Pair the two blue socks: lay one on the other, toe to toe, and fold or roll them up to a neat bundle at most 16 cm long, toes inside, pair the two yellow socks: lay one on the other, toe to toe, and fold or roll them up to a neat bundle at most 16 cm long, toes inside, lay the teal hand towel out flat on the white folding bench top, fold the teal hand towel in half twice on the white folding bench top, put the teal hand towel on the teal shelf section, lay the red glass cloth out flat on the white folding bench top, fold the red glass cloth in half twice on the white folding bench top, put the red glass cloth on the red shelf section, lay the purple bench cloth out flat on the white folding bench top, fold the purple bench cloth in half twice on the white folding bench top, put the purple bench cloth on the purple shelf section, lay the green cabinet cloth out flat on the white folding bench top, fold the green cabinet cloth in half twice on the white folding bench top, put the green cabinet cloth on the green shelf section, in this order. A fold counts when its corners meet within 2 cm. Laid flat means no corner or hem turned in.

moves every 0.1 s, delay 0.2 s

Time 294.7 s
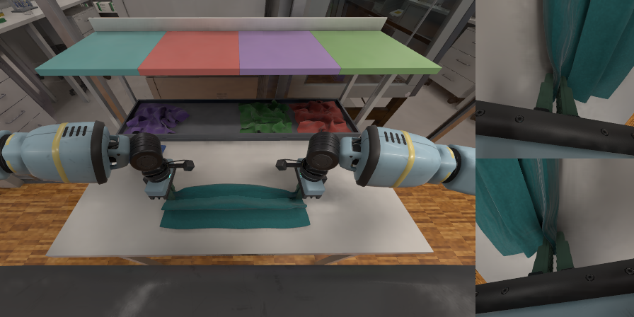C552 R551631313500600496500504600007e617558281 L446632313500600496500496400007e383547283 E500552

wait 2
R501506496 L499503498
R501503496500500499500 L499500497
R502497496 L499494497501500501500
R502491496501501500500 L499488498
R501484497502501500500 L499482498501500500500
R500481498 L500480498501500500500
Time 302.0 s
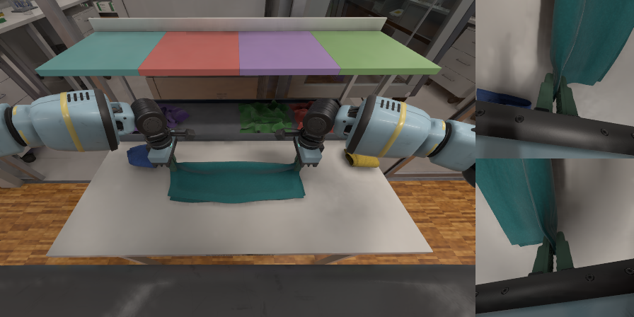C552 R551621334500600501500499600006e611553286 L446621335499600500499500400007e389542288 E500552

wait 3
R500502500499500500500 L500502501
R500505501 L500505501499500500500
R500508502498500500500 L500509501498500500500
R500510502 L500511502498500500500
R500513502498500500500 L501513502498500500500
R501514502498500500500 L501514503498500500500
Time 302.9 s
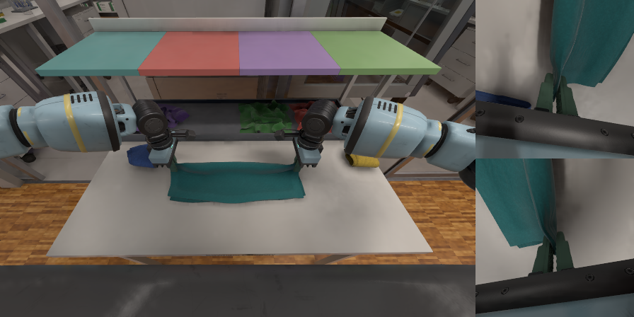C552 R551623335500600499500501600006e610554287 L446623335499600499499499400007e390544288 E500552

R501513502498500500500 L500514502498500500500
R500512502498500499500 L500512502498500500500
R500509501 L500509501
R500506501499500500500 L500506501499500500500
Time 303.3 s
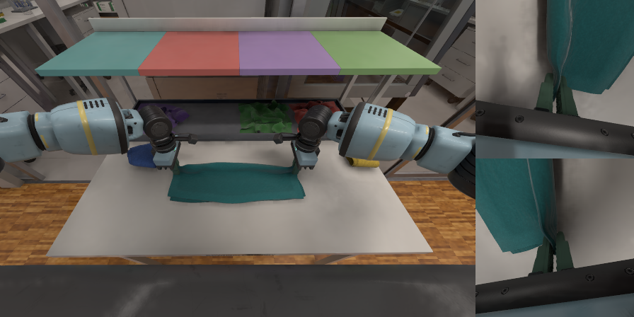C552 R551628336500600496500504600006e608557288 L446629336499600496499496400007e392547289 E500552

hold
L500502500
R500503499
hold
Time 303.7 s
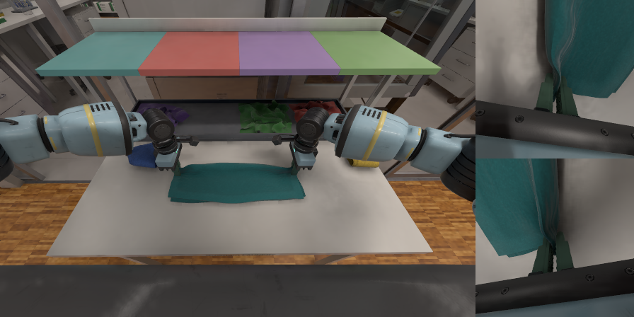C552 R551631337500600495500505600006e607558289 L446631337499600495499495400007e393549290 E500552

R501503499500500500503 L500501500500500500505
R501504500 L500501501
R500505501499500499509 L499501502500500500508
R500504503 L499500503
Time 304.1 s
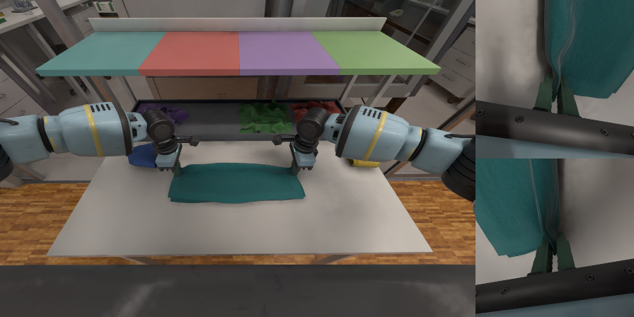C552 R551631336500600495500505600010e607558288 L446631337500600495499495400012e393549290 E500552

R501503504500500500508 L499501503500500500509e503497502
R501503505 L500501504e504497503
R500503505500500500512 L500500506500501500512
R500502506 L500500506
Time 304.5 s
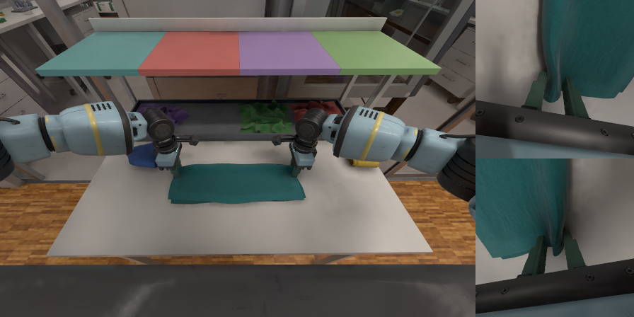C552 R552632338500600494500506600026e606559289 L446632338500600494500494400027e394549291 E500552

R500502506500500500513 L500500507500500500512
R500502508 L500501508
R500501509501500500512 L500500508500500500512
R500501509 L500500508
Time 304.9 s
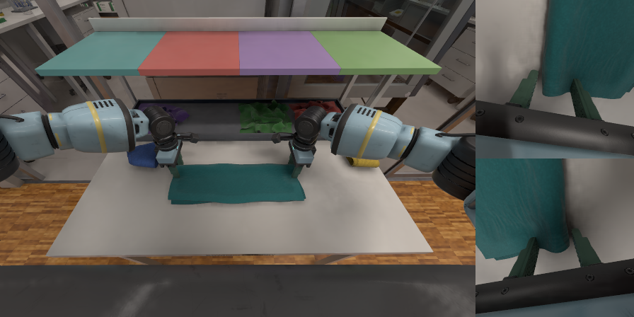C552 R551632340500600494500506600051e604559290 L446631340500600494499494400051e395548291 E500552

R500501508501500500512 L501500508500500500513
R500500506 L500499507
R501499505 L500498505
R501496503e499494503 L500495503
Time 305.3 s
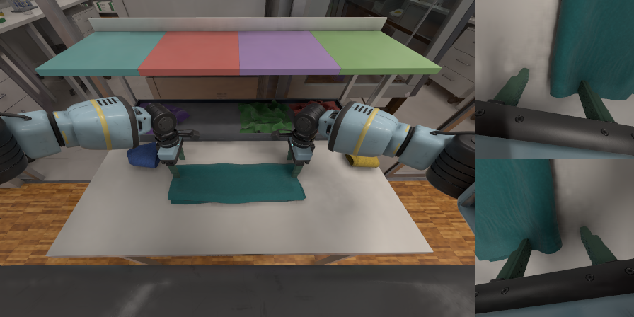C552 R551632343500600494500506600075e602559291 L446631344500600494499494400076e397549293 E500552

R500492502 L500492502
R500487502 L500488501
R500485501 L500485501
R500487501 L500487500
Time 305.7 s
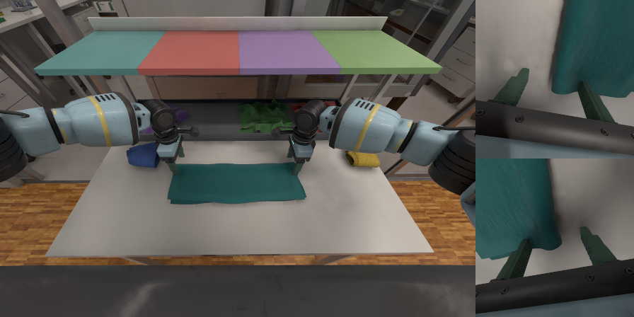C552 R552629344500600495500505600075e602557291 L446628345500600494499494400076e398548293 E500552

R500490501 L500491500
R500495500 L500495501
hold
hold
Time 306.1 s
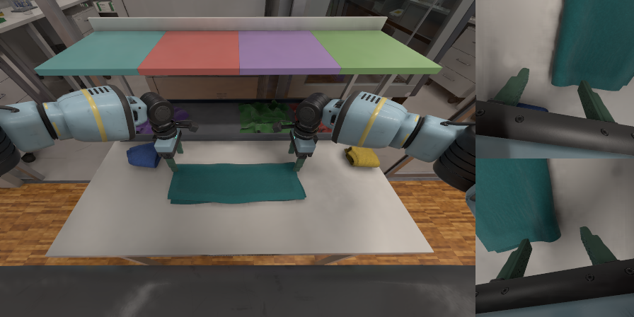C552 R551624345500600495500505600075e603555291 L446623345500600494499494400076e397546292 E500552

hold
R499499499500501500500 L500500499500499500503
R497499498501503500503 L500500498500499500496
R493497496502506500500 L499500496501498500500
R490496493502508501495 L499500493501497500497
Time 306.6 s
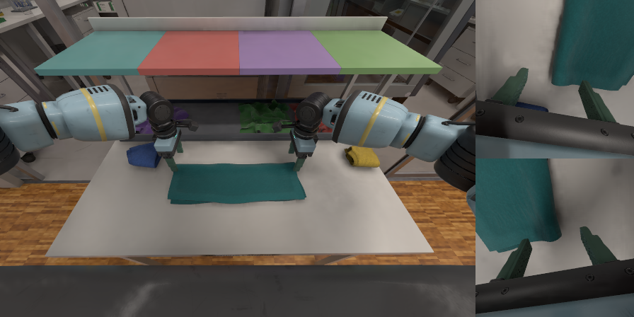C552 R551624344500600495501505600075e603554291 L446623345500600494500494400079e397546292 E500552

R488495491503510501500 L500499491501495500500e494494497
R486495490504512501500 L500499490501494500500
R484494489505514501500 L500499489501494501500
R483494488505516501500 L500499488501494501496
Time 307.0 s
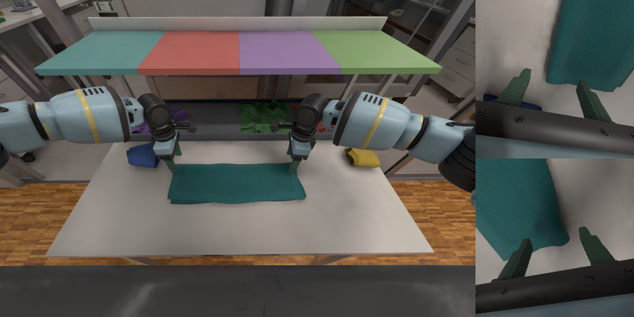C552 R547622341499600499514501599071e604554290 L446623342500600496505496400070e395544291 E500552

R482494487505517501500 L499500487501493500500
R481494487506517502496e499496501 L499500486501493500500
R480493486506518502500 L499500486501493500500
R480493486506518502500 L499500486501493500496
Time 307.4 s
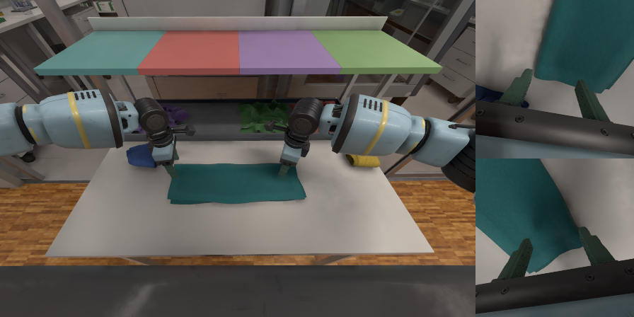C552 R539619336498600508538494592071e605554290 L446623336500600497515498401066e391543289 E500552

R480495486505518502500 L500500486501493500500
R480495486505517502500 L500499487501493500500
R482496487505516502500 L500500488500493500500
R484496489505516502497 L499500489500494500497
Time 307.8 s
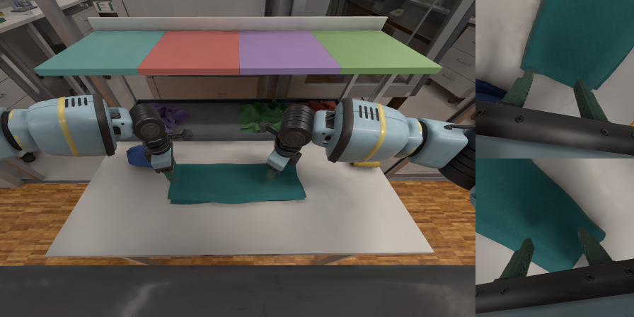C552 R531617330498599517561487578067e603553291 L446622330500600499526500403062e387543286 E500552

R484498490504514502507 L499500490500495501500
R485499491503513502500 L500500490500496500500
R485501491503513502500 L500501491500496500500
R485502491504513503500 L500502491500496500500
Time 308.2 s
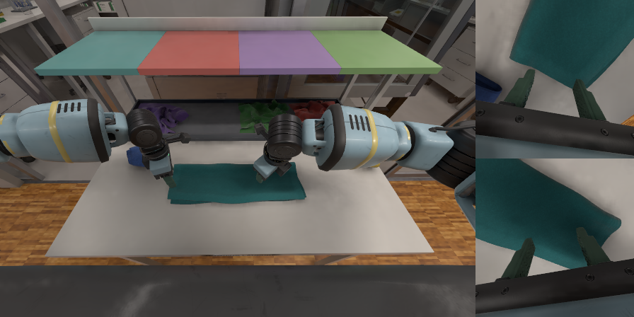C552 R524615325500597524577485562064e599555293 L445622326499600500534500406059e385542285 E500552

R484502491504513504500e487505504 L500503491500496500500
R484502491504513504503e487505504 L500504491500496500497
R483503491504513504500e485507504 L500504491500496500507
R483504491504514505495 L500505491500496500507
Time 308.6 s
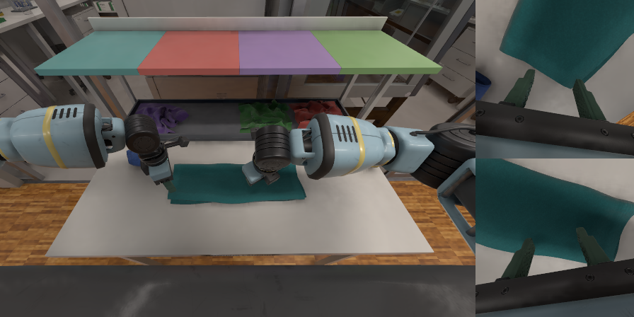C552 R517616322501596529588486544068e594557295 L445623322499600500540500408059e383543283 E500552

R483504492504514505500 L501505491500496500500
R484504492504513505500 L501506491500496500500e499499499
R486504492504512505500 L500505492500497500500
R486504492503511505500 L500505493500497500500
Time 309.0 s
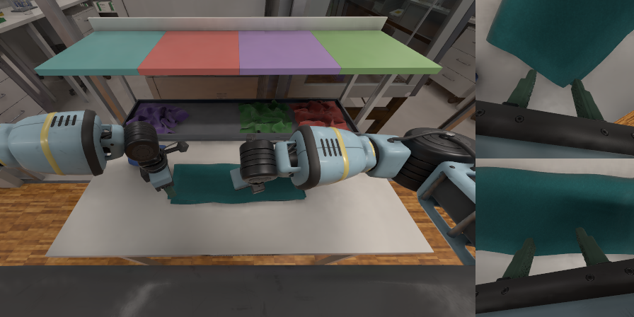C552 R510618318501594535596490525062e587561297 L446626318499600500545500411054e382544282 E500552

R487505493503510504500 L499505492499497500500
R489503495503509504503 L499504494500497500497
R491503495502507503500 L500504495500498500500
R492503496502506503494 L500503496
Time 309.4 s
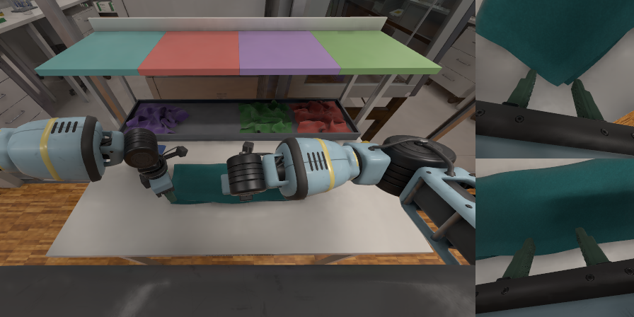C552 R504620315501592539600496508062e581566297 L445628315499600500549500413054e382544282 E500552

R494502497502504502500 L500502497500499500500
R497501498501502501500
hold
R500501500 L501500500500500500503
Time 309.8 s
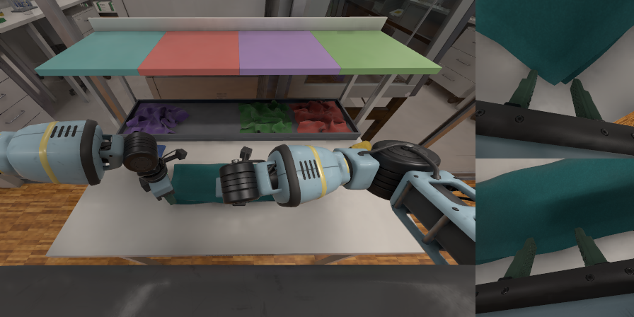C552 R501620313501591542600499500060e578569297 L445629313499600500551500414051e381545281 E500552

hold
R500500500 L500500500500500500496
hold
hold
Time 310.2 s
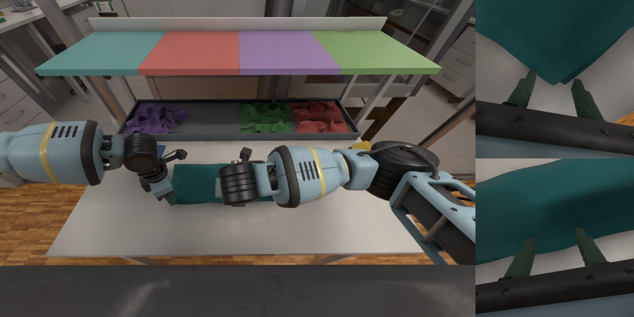C552 R501621313500591542600499500060e577569297 L445629313499600500551500414052e381545281 E500552

hold
L500502500
L500505499
L500507499
L500508499
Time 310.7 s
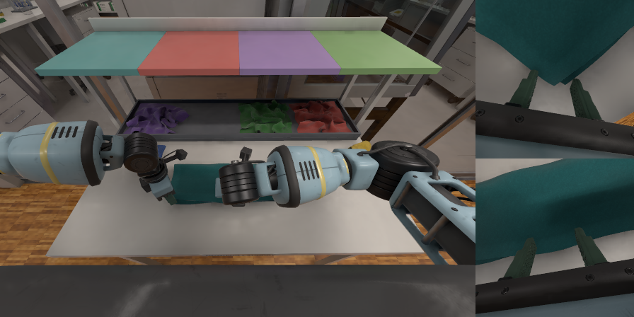C552 R501621313500591542600499500060e577569297 L445630313499600500551500414051e381545281 E500552

L500507499
L500505499
hold
hold
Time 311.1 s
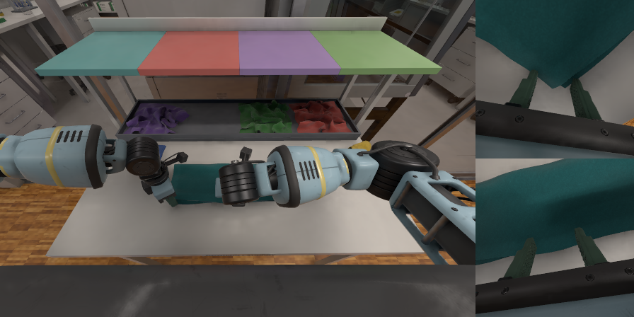C552 R501621313500591542600499500060e577569297 L445632313499600500551501414051e381547282 E500552

L500505499499500500495
L501506498499500500490
L501506497
L501506495498500499496
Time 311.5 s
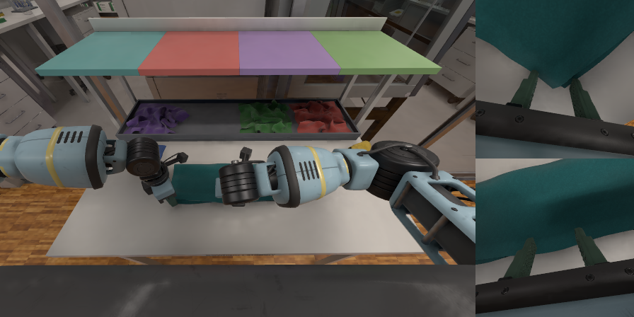C552 R501621313500591542600499500060e577569297 L445632313499600501551501414042e381547282 E500552

L501506495
L501506495498500500496
L501506495
L501506495
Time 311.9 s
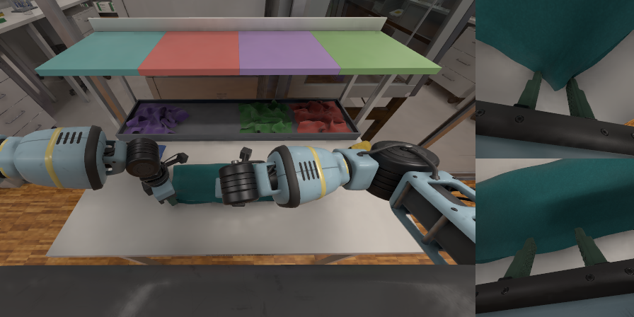C552 R501621313500591542600499500060e577569297 L446632313500600501551501414035e381547281 E500552

hold
L500506496
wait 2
L500500497
L500494497
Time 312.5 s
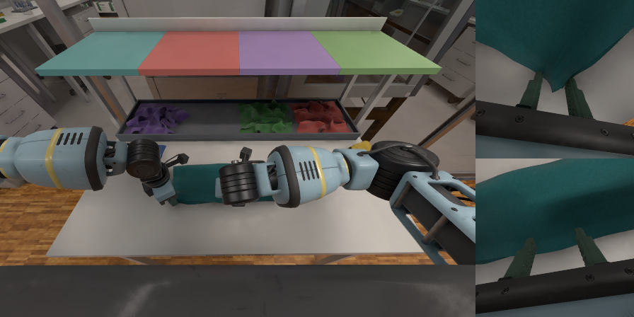C552 R501621313500591542600499500060e577569297 L446632312500600501551501414035e381547282 E500552

L500489498
L500487499
L500492500
hold
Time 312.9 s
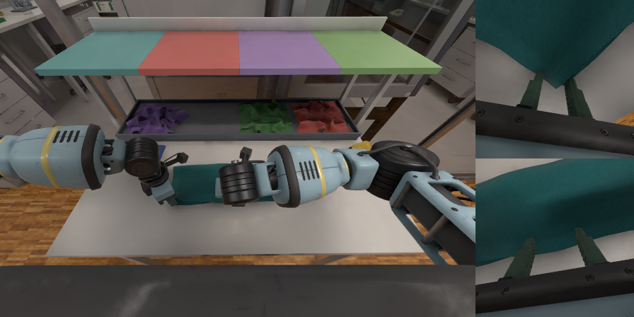C552 R501621313500591542600499500060e578569296 L446630311500600500551500414034e381546281 E500552

L500500500
hold
R501500500 L500499500500500500503
R506500500499501500500 L499499500500498500500
R514500499e514496499 L499499499500496500505
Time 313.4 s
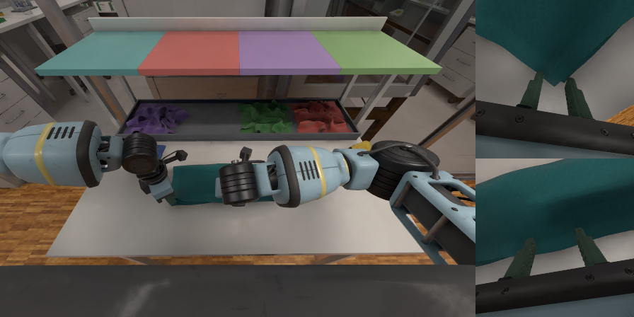C552 R501621313500591542600499500060e578569297 L446628311500600499551500414034e380545281 E500552

R525500499498500500500 L498497498500492500500e499496499
R534500499497500500500 L498496498500489500503
R542500499497500501500 L497495498500486500500
R546501499497500501500 L497496497500484500503
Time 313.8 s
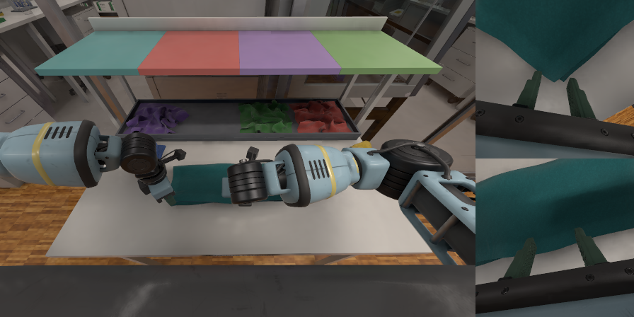C552 R507620313501591541600499500060e584568296 L446627310500600499557500418040e380544280 E500552

R548501499497500500500e547491480 L497496497500483500500
R548501499497500500500e545489478 L496496496500483500500
R543500499498500500500e540490477 L496497496500483500500
R539500499498501500500e534492477 L497498497500484500505
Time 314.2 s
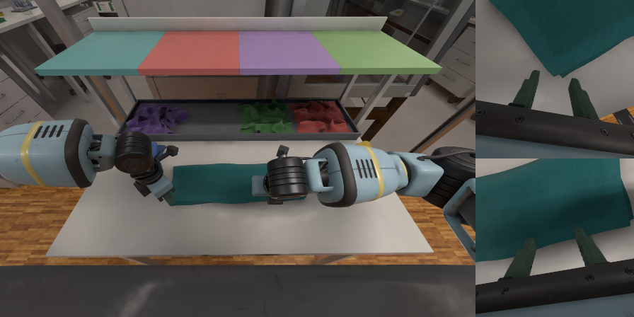C552 R526620313500593537600500500060e603565288 L444625310500600499574500433046e378544279 E500552

R533501500e528493478 L498500498500484500500
R529504500e523495480 L498502497500484500500
R527505500e521495480 L497504497500483500500
R527507500 L497505496500482500505
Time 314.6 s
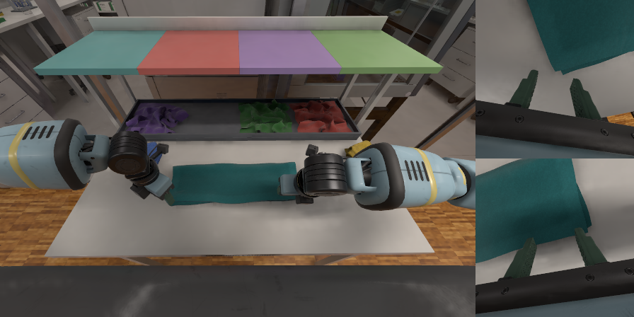C552 R543620312500594534600501499060e618562278 L443624308500600500588500453051e376544277 E500552

R526507500 L498505497500483500500
R525509500 L498506497500484500500
R521509500 L498506498500485500500
R517507500 L498505498500487500505e500500499
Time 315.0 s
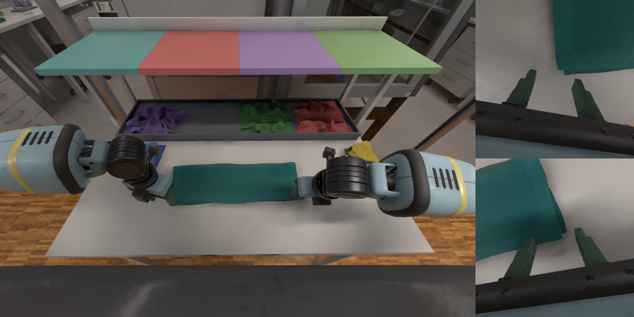C552 R555623312500594534600501499060e627560269 L442626307500600500597500477056e376545276 E500552

R512505500 L499504499500490500500
R508504501 L499503499500493500500
R504504500
hold
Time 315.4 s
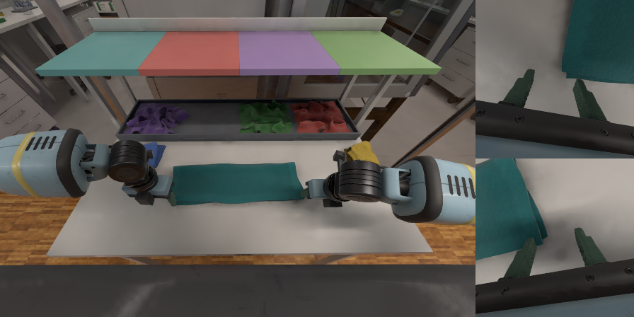C552 R562627312500594534600501499060e632560263 L441628306500600500600500497061e375547276 E500552

hold
R500499500
hold
R500501501
R499502501 L500502500
